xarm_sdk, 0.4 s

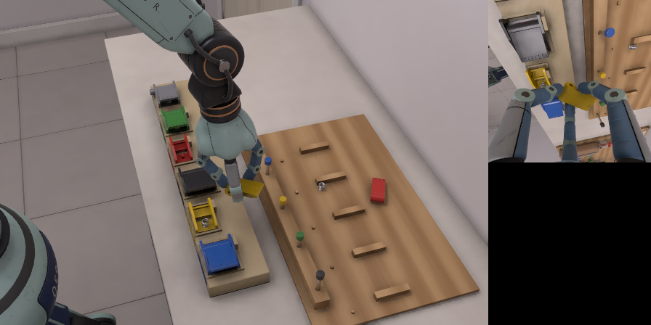R 395 6 111, 11 -9 -99, 80 -58 14, 29, tips 0 -20 146, 21 12 146, -20 12 146. Base. Camera 273 -580 794, 16 67 -73, 97 -23 0
arm.set_servo_cartesian([395.4, 6.4, 110.6, 171.9, 0.4, 53.9])
arm.set_gripper_position(175)
arm.move_thumb(0.0, -20.4, 146.2)
arm.move_index(20.5, 12.0, 146.4)
arm.move_middle(-20.3, 12.3, 146.2)
base.move(0.0, 0.0, 0.0)

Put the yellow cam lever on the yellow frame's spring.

arm.set_servo_cartesian([375.7, 10.2, 110.6, 169.6, 0.6, 36.6])
arm.set_gripper_position(87)
arm.move_thumb(0.0, -18.3, 145.2)
arm.move_index(13.1, 9.4, 143.8)
arm.move_middle(-12.4, 10.2, 143.3)
base.move(0.0, 0.1, 0.0)
